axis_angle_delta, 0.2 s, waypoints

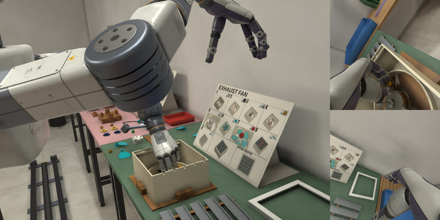R 623 -124 1259, 0 0 -100, 100 0 0, 96, tips 15 -12 123, 21 106 124, 4 106 125, -13 107 122, -28 104 102. L 473 82 866, 21 -2 -98, -3 100 -3, 8, tips 16 -35 124, 24 -60 126, 6 -56 125, -10 -41 57, -22 -42 51. Base. Camera 353 -762 1346, 14 95 -29, 98 -17 -8

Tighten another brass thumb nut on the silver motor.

right position: -0.1 0.1 0.1; thumb: 0.0 0.0 0.0
left position: -0.1 0.1 0.0; rotation: 0.15 -0.17 -0.97 3.7; gripper: 0.0; thumb: 0.1 -1.3 -0.5; index: -0.2 0.9 -0.3; middle: 0.0 0.6 -0.3; ring: -0.1 -0.1 0.0; little: 0.0 0.0 0.0
base: 0.0 0.0 0.0
